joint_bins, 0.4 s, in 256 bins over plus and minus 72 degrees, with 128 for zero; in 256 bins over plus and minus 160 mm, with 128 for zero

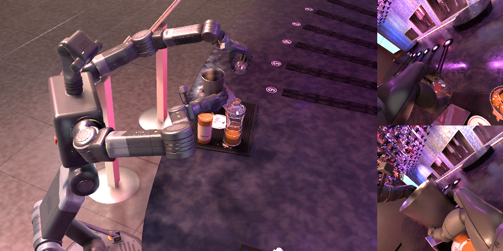R joints 115 37 -121 121 -7 -55 -159, 535 -19 1273, 48 87 -8, 88 -47 9, 65, tips 17 7 124, 21 88 125, 3 87 125, -13 86 122, -28 84 109. L joints 107 11 -81 48 68 -70 35, 694 80 1299, 18 -1 -98, -98 6 -18, 39, tips 15 -21 124, 21 -74 126, 4 -75 126, -12 -67 122, -27 -69 109. Torso joints 392. Camera -56 -1394 2239, 27 75 -61, 95 -31 3

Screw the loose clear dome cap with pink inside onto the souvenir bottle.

124 91 130 115 151 95 130 134 129 128 128 128 128 128 128 128 128 128 128 128 128 128 128 128 128 128 128 128 128 128 66 128 128 128 128 128 128 128 128 128 128 128 128 128 128 128 128
